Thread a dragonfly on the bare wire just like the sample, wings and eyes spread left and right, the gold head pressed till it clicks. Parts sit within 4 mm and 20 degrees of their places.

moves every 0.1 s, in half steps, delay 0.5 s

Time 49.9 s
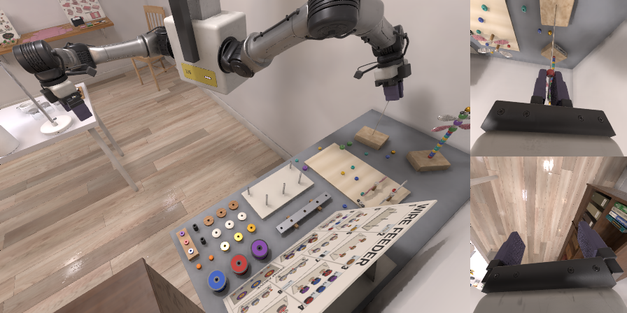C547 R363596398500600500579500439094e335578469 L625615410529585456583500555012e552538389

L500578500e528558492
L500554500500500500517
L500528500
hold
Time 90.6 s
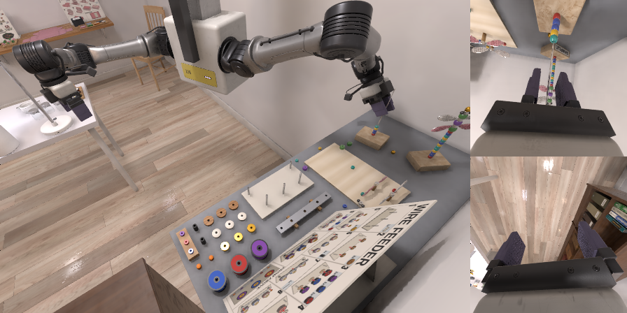C547 R363596398500600500579500439094e335578469 L625630411539572442583499555029e561551388

L412520460526500517500
L415528440531500521500
L422532432533500521500
L432536427533500521500
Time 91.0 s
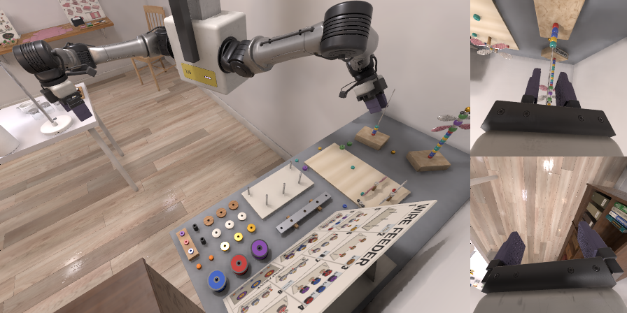C547 R363596398500600500579500439094e335578469 L620629416538572443583500555029e561550388

L442540422531500521500
L458542417531500521500
L474546413531502521500
L498548417529500520500
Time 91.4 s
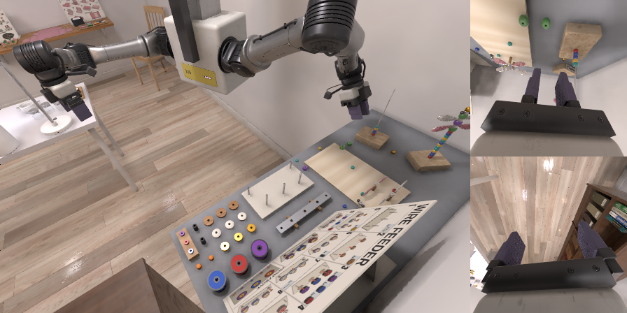C547 R362596398500600500579500439094e335578469 L600634407528587459583500556029e541541380

L518548428527498520500
L528536448518500515500
L527522469510500508500
L517510487
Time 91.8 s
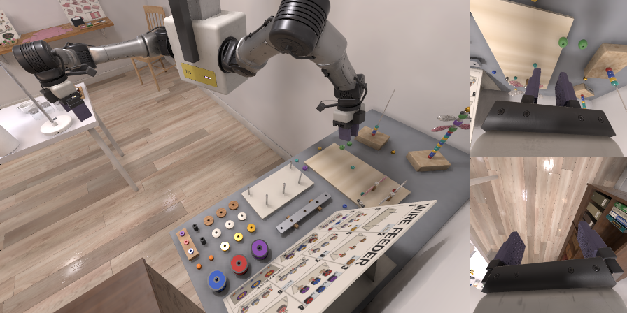C547 R362596398500600500579500439094e335578469 L589642392515597479583499556029e530540376

hold
hold
hold
L500516500
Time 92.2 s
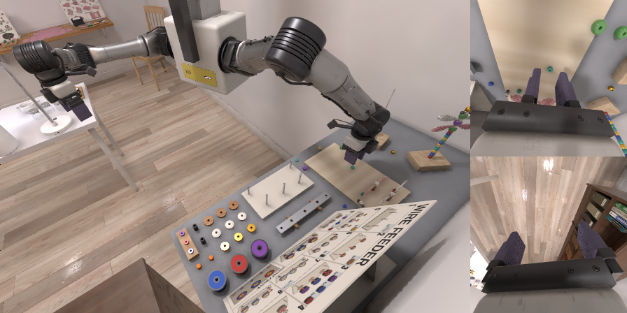C547 R363596398500600500579500439094e335578469 L592652376501600498584500555029e529552369

L500530500
L499532502
L500526500
L500522500
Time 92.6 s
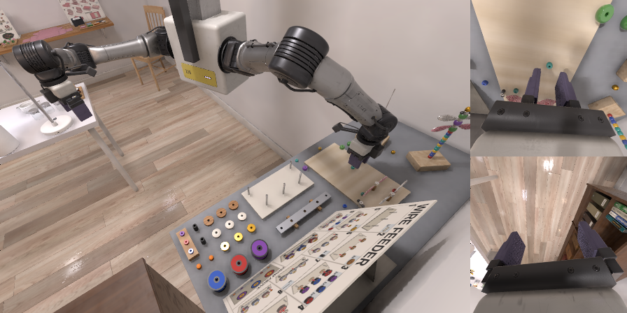C547 R363596398500600500579500439094e335578469 L594653375500600500583500555029e531555369

L500518500
L500510500
hold
hold
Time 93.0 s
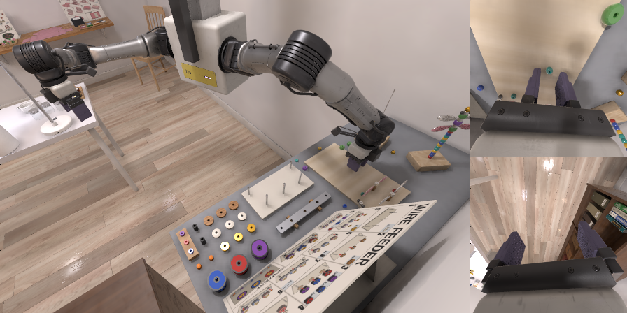C547 R363596398500600500579500439094e335578469 L594658375500600500583500555029e533557368

L500500500500500500480
hold
hold
hold
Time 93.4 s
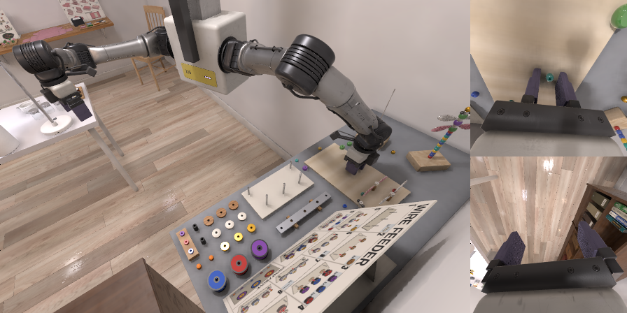C547 R363596398500600500579500439094e335578469 L594662375500600500583500555029e535559368

hold
hold
hold
hold
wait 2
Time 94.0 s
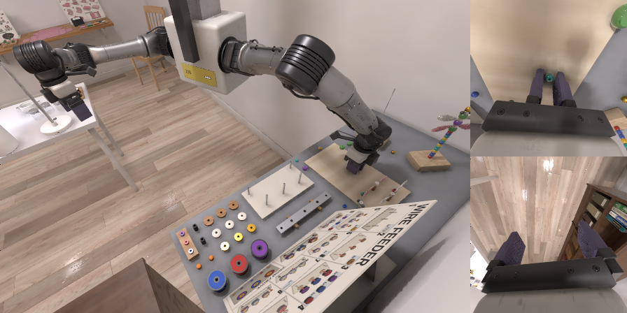C547 R363596398500600500579500439094e335578469 L594662375500600500583500555015e535559368

L500480500
L503456503
L509430509
L517412518
L525406527
L532404538
L537408546e508466520
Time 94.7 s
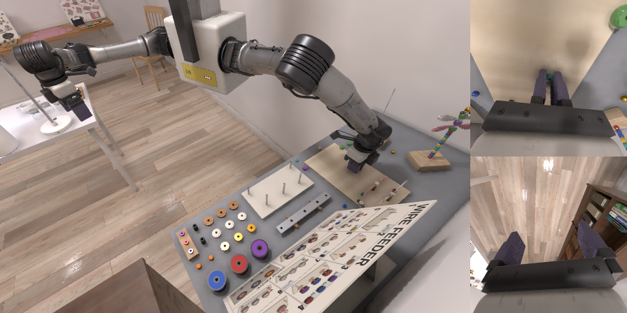C547 R363596398500600500579500439094e335578469 L594659375500600500583500555012e533557368

L541412547e516468520
L546416551e523476520
L549418556e528480522
L550422559e534484524
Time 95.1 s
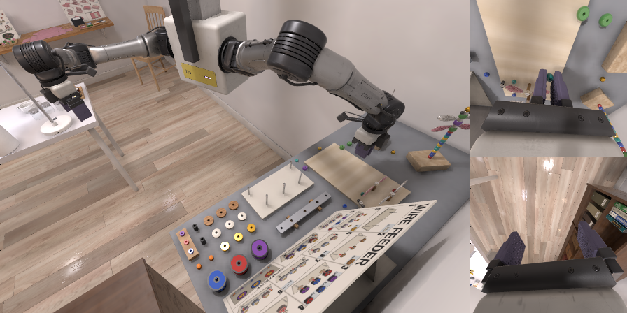C547 R363596398500600500579500439094e335578469 L597642378500600500583500555012e529551370

L553426562e542486527
L556436565e548492527
L555448563e554496528
L544472551
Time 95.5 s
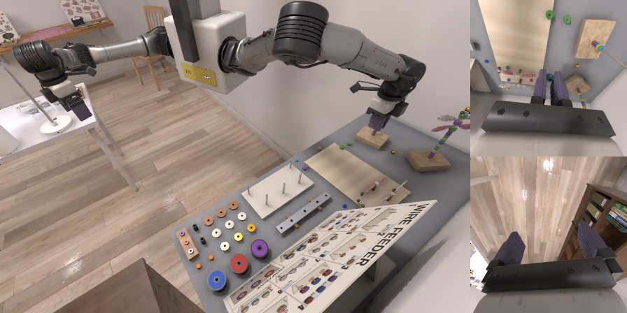C547 R362596398500600500579500439094e335578469 L606622389500600500583500555012e532544374

L530494535
L515502520
L504502506
hold
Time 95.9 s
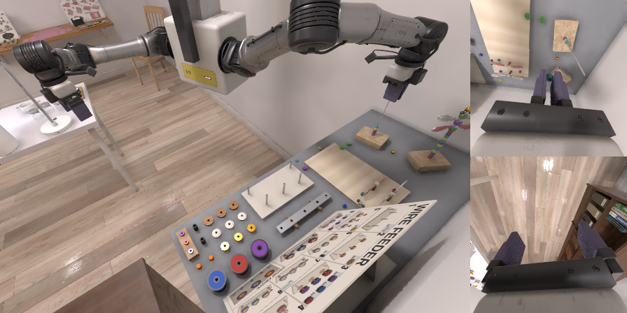C547 R363596398500600500579500439094e335578469 L618606402500600500583500555012e541541380

hold
hold
L500504500
L500510500
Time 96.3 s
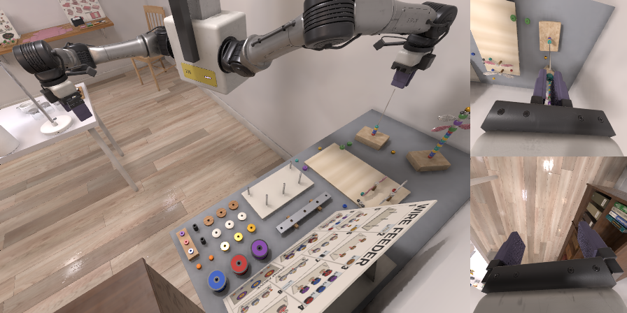C547 R363596398500600500579500439094e335578469 L625602411500600500583500555012e549542384

L500512500
L502510501
L500510500
L500510500
L500510500
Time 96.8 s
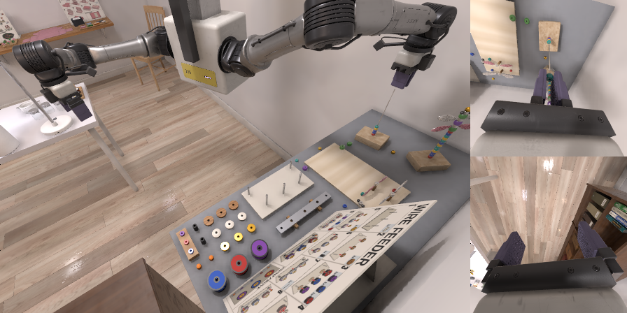C547 R363596398500600500579500439094e335578469 L625604411500600500583500555012e549542384

L500510500
L500510500
L500510500
L500510500
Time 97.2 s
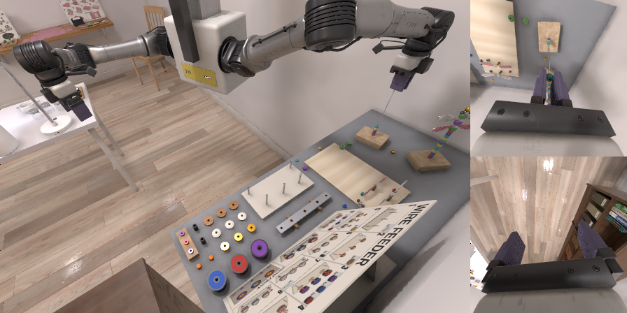C547 R363596398500600500579500439094e335578469 L625606411500600500583500555012e549543384

L500506500
hold
hold
L500504500495500496500
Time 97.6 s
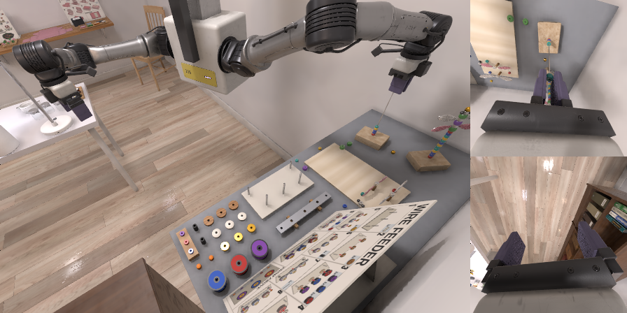C547 R363596398500600500579500439094e335578469 L625608411500600500583500555012e550544383

L500510500488500492500
L500516500479500487500
L501520498472500482500
L501522498471500480500
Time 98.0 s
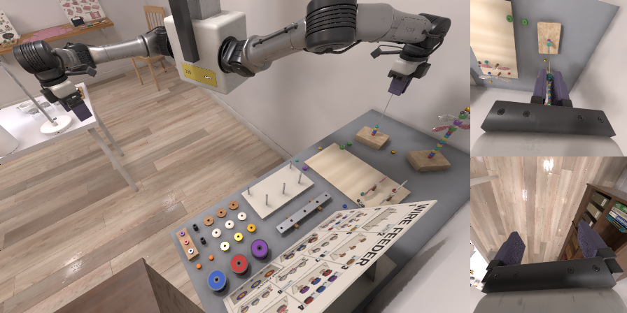C547 R363596398500600500579500439094e335578469 L625609411500600500583500555012e550544383

L500522500469500479500e506480519
L500522500469500479500e511494512
L500524500469500479500e513510504
L500524500469500479500e518518502
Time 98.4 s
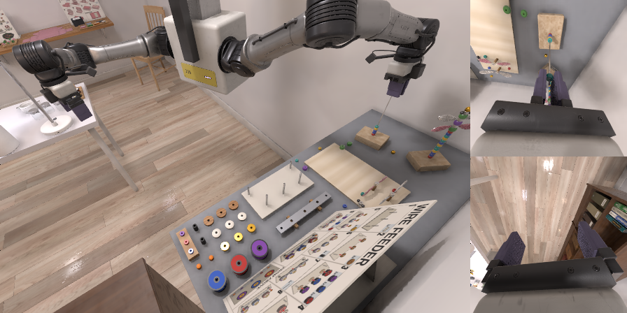C547 R363596398500600500579500439094e335578469 L625612411510598485583500555012e550540386

L500524500469500479500e523524499
L500522500470500482500e527532496
L500526500472500482500e529540495
L500532500483500488500e523542493
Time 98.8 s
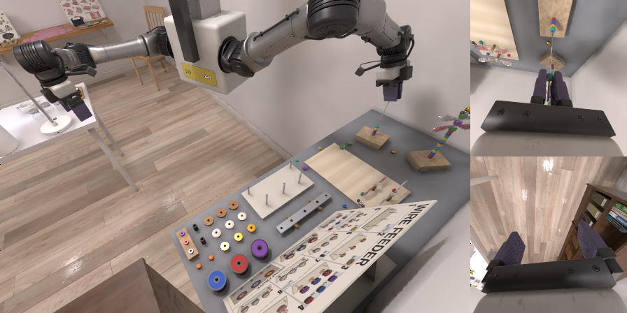C547 R363596398500600500579500439094e335578469 L625617411525589463583500555012e552538389

L500538500493500496517e518534496
L500524500
L500508500
hold
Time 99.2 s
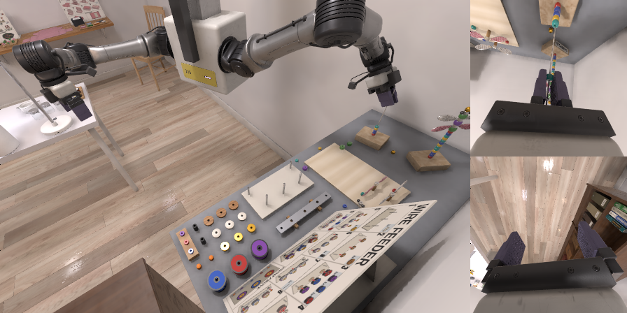C547 R363596398500600500579500439094e335578469 L625622411537574444583500555011e558545388

L498500499
hold
L500498500
L500482500
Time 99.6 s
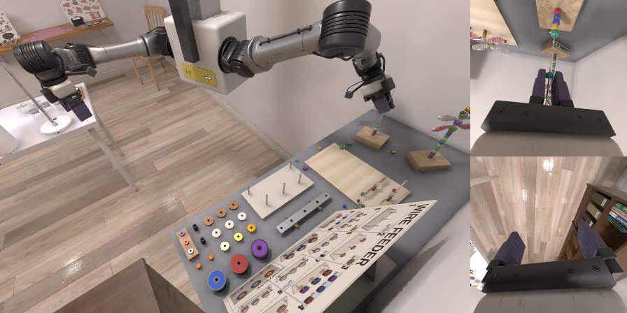C547 R363596398500600500579500439094e335578469 L625627411539572442583500555019e560549388

L500460500
L500434500
L502416501
L501408498
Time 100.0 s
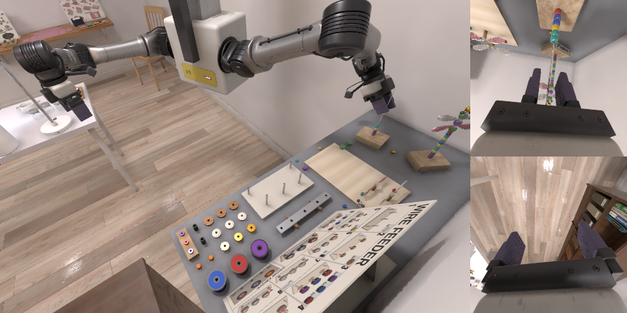C547 R363596398500600500579500439094e335578469 L625627411539572442583500555028e560549388

L498412493
L492432461503500503500
L486458428509500505500
L480484407512500508500
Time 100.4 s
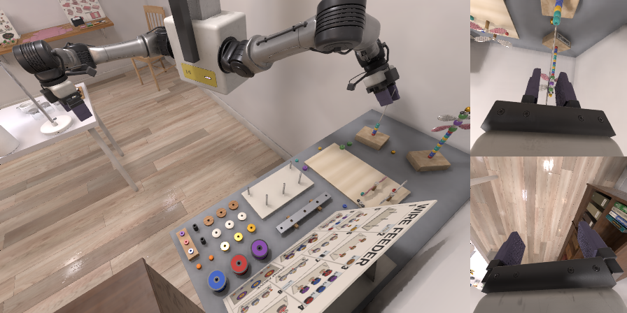C547 R363596398500600500579500439094e335578469 L625616411539572442583500555028e557546387

L478504402515500511500
L478518400518500510500
L478526402518500510500
L477532404517500512500
